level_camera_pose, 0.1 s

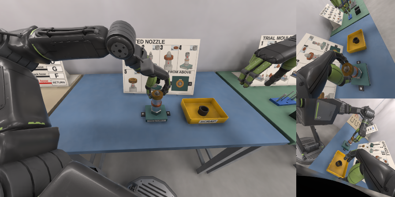R 363 186 276, 0 100 0, -100 0 0, 63, tips 15 7 124, 24 86 125, 6 85 125, -10 40 66, -22 39 60. L 35 258 304, -1 100 1, -89 0 -45, 41, tips 16 -19 124, 24 -75 125, 6 -75 125, -10 -43 56, -22 -42 51. Base. Head 22 43. Camera 1253, 0 68 73, 100 0 0
R591547319500600500400500500063t500500500i500500500m500500500r500500500l500500500 L509564326499600501411500455041t500500500i500500500m500500500r500500500l500500500 B500500500 E500500

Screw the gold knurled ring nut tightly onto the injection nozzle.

Rt500499500r500500499l501500499 L509565326500600500400500495026t499491499i499507499m500506498r500499500
